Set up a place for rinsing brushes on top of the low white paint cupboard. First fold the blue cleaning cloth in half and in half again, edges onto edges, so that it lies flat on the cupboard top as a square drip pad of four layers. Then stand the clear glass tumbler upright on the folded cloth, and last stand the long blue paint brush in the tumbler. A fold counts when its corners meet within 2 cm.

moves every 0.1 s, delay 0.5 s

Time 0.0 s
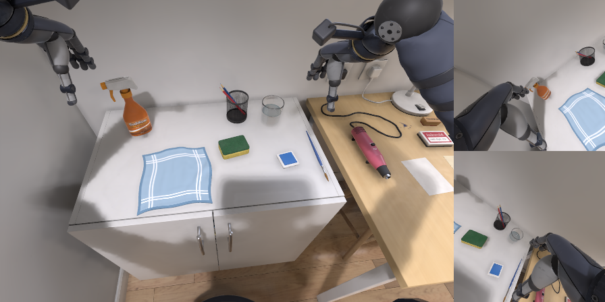C551 R555581361500600500488500599096t515488623i521606624m504606625r487607622l472604602e613577297 L429566347500600500512500401096t515512623i521394624m504394625r487393622l472396602e391577287

hold
R500498500 L500498500
R500495500e500495500 L500495500e500495500
R500490500e500490500 L500490500e500490500
R500486499e500486499 L500486499e500486499
R500482499e500482499 L500482499e500482499
R500478500e500478500 L500478500e500478500
R500475500e500476501 L500475500e500476502
R500474500e499477502 L500474500e501476502
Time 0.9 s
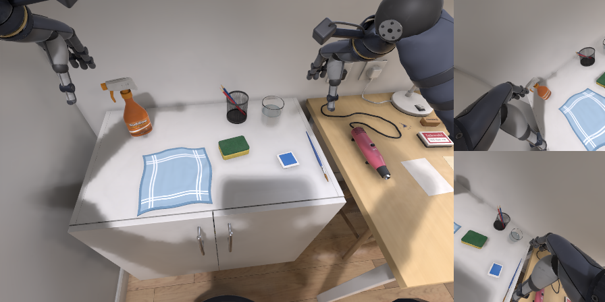C551 R555581361500600500488500599096t515488623i521606624m504606625r487607622l472604602e612577297 L429566347500600500512500401096t515512623i521394624m504394625r487393622l472396602e391576287

R500476500e499478501 L500476500e501477502
R500478500e500479500 L500478500e500478500
R500479500e500479500 L500479499e500479500
R500479499e500479500 L500479499e500479500
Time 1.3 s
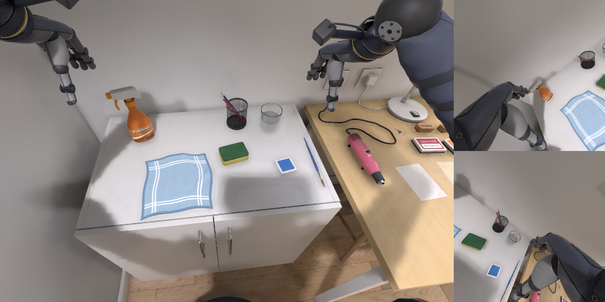C551 R555580361500600500488500599096t515488623i521606624m504606625r487607622l472604602e612577298 L429565347500600500512500401096t515512623i521394624m504394625r487393622l472396602e391576287

R500479499e500479500 L500479500e500479500
R500480500e500479500 L500480500e500479500
R500479500e500479500 L500480500e500480500
R500480500e500480500 L500480500e500480500
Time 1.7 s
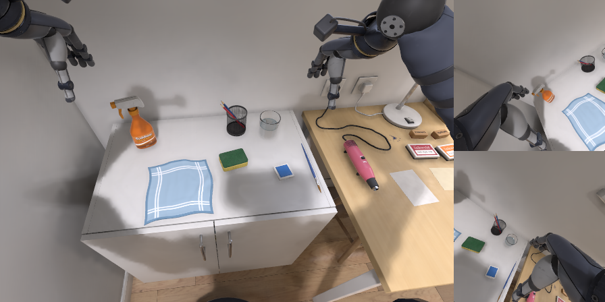C551 R555580361500600500488500599096t515488623i521606624m504606625r487607622l472604602e612577298 L429564347500600500512500401096t515512623i521394624m504394625r487393622l472396602e391576288

R500479500e500480500 L500479500e500480500
R500480500e500480500 L500480500e500480499
R500478500e500478500 L500478500e500478500
R500478499e500478500 L500478499e500478500
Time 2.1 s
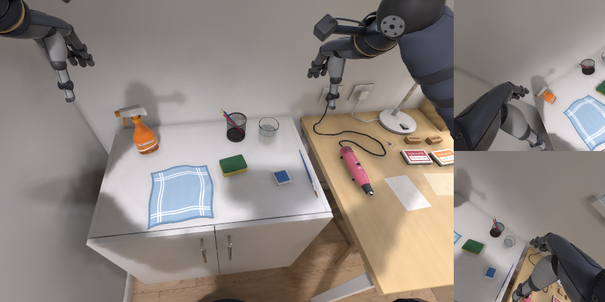C551 R555580361500600500488500599096t515488623i521606624m504606625r487607622l472604602e612577298 L429564347500600500512500401096t515512623i521394624m504394625r487393622l472396602e391576288

R500479499e500479500 L500479499e500479500
R500480500e500480500 L500480500e500480499
R500479500e500479500 L500479500e500479500
R500479500e500479500 L500479500e500479500
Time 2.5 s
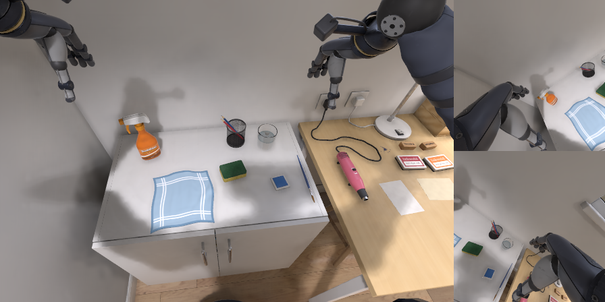C551 R555580361500600500488500599096t515488623i521606624m504606625r487607622l472604602e612577298 L429564347500600500512500401096t515512623i521394624m504394625r487393622l472396602e391576288

R500479500e500479500 L500479500e500479500
R500479500e500479500 L500479500e500479500
R500480500e501480499 L500480500e499480499
R500483500e501481498 L500483500e499482498
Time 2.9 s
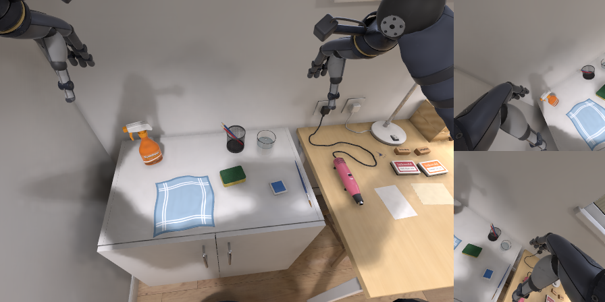C551 R555580361500600500488500599096t515488623i521606624m504606625r487607622l472604602e612577298 L429564347500600500512500401096t515512623i521394624m504394625r487393622l472396602e391576288

R500488499e502484497 L500488499e499486497
R500493499e501490498 L500492499e499492498
R500497500
R500498501
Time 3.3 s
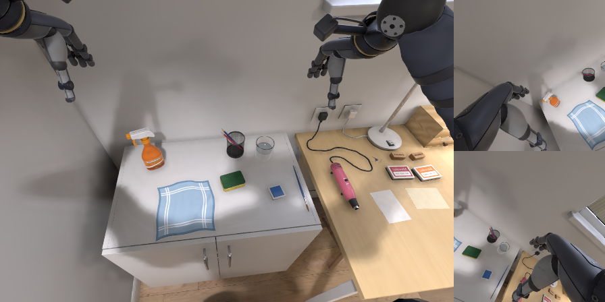C551 R555580361500600500488500599096t515488623i521606624m504606625r487607622l472604602e612577298 L429565347500600500512500401096t515512623i521394624m504394625r487393622l472396602e391576288

hold
hold
L500499500
hold
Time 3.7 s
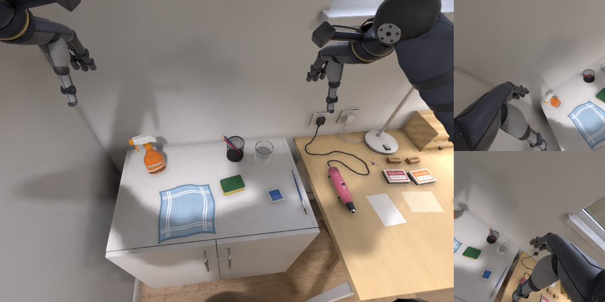C551 R555582361500600500488500599096t515488623i521606624m504606625r487607622l472604602e613578297 L429566347500600500512500401096t515512623i521394624m504394625r487393622l472396602e391577287

L500503502
L501513507498500499500
L503527513497499498500
L504542518495499498500
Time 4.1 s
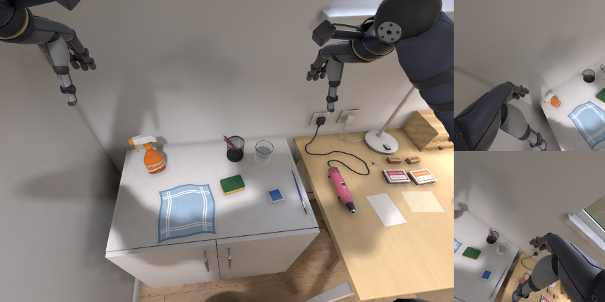C551 R555582361500600500488500599096t515488623i521606624m504606625r487607622l472604602e613578297 L429566347500600500512500401096t515512623i521394624m504394625r487393622l472396602e391577287

L505558521494499498500
L506573521493499498500
L507589518492499499500
L506600514493498499500e515542482
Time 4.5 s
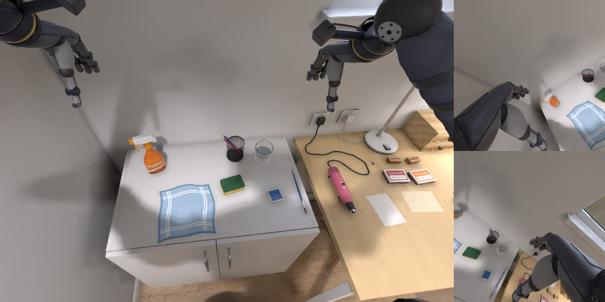C551 R555581361500600500488500599096t515488623i521606624m504606625r487607622l472604602e612578298 L430572350502600498512497401096t515512623i521394624m504394625r487393622l472396602e392580287

L505603512498496498500e517544477
L503598510504494498500e516542472
L500592506508493499500e515538469
L500590498509494500500e515535467
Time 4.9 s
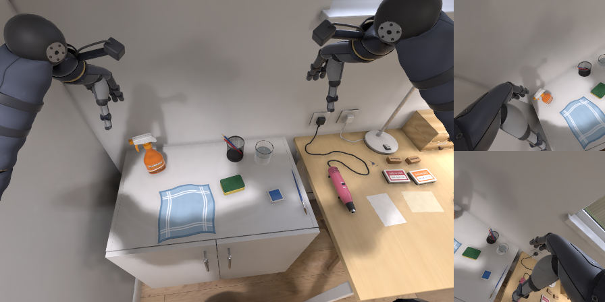C551 R555581361500600500488500599096t515488623i521606624m504606625r487607622l472604602e612578297 L432604358504599486513486402096t515512623i521394624m504394625r487393622l472396602e396593283

L501587488508497500500e515532465
L503582480507499501500e515529464
L505574474507500501500e514524465
L507564471506502501500e513520467
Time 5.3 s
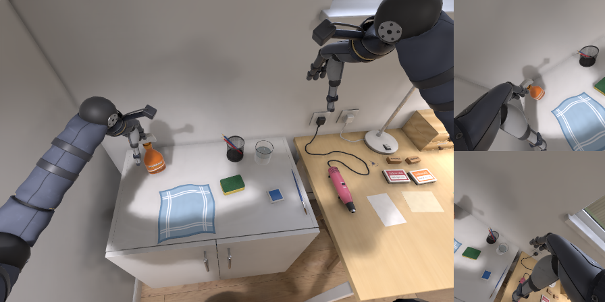C551 R555581361500600500488500599096t515488623i521606624m504606625r487607622l472604602e612577297 L434647363508599488520487403096t515512623i521394624m504394625r487393622l472396602e403610272

L507552472505503500500
L507540476504503499500
L506528481503502500500
L504517487502501500500
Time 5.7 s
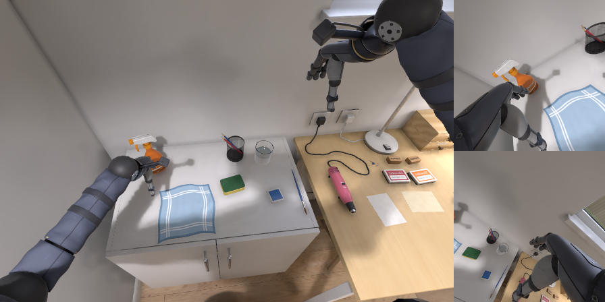C551 R555581361500600500488500599096t515488623i521606624m504606625r487607622l472604602e612577297 L435683356507600498523496403096t515512623i521394624m504394625r487393622l472396602e410623257

L502508494
hold
L500500500
hold
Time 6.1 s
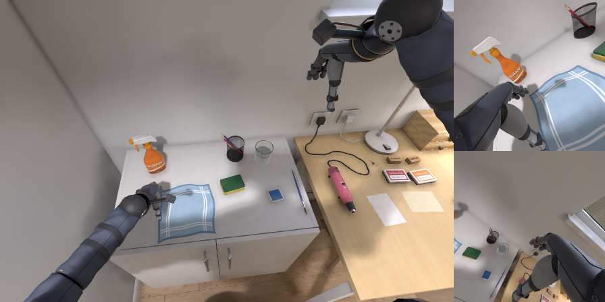C551 R555581361500600500488500599096t515488623i521606624m504606625r487607622l472604602e612577298 L438701345507600504519502402096t515512623i521394624m504394625r487393622l472396602e414628248

hold
R492510499t500503501i500499500m500499500r500498500l500499501 L500500500500501500500t500497501i500501500m500501500r500503500l500502501
R484521498500499501500t500509502i500496501m500497500r500495500l500497502 Lt500491502i500505501m500503500r500505500l500503502
R477529497t500504501i500496501m500495500 Lt500498501i500504501m500501500
R473534496500499501500t500509502i500491502r500495500l500496502 Lt500490502i500509502m500505500r500504500l500503502
R472536496501499502500t500501500i500496500m500497500r500497500l500498501 L500501500t500499500i500503500m500503500l500501501
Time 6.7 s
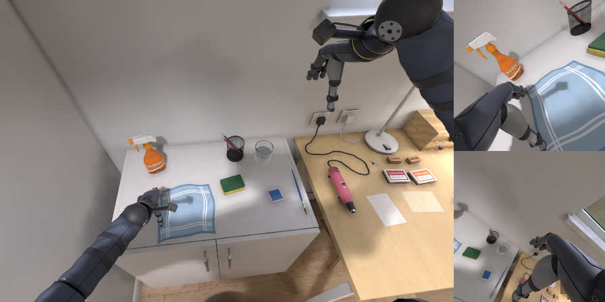C551 R555581361500600500488500599096t515488623i521606624m504606625r487607622l472604602e612577297 L438703344508600504518503402096t515512623i521394624m504394625r487393622l472396602e414628246

R472535496t500503500i500498500m500499500r500495500l500496502 Lt500497500i500503500m500505500r500504500l500503502
R474532496t500513501i500495501m500496500r500496500 L500500499t500502499i500498499m500501500r500503500
R476530497500499501500t500502499i500496500m500495500r500495500l500498501 Lt500493501i500503501m500503500r500505500l500504502
R478527498t500499499i500498499m500495500r500496500l501497501 Lt500499500i500503500m500503500r500503500l500501500
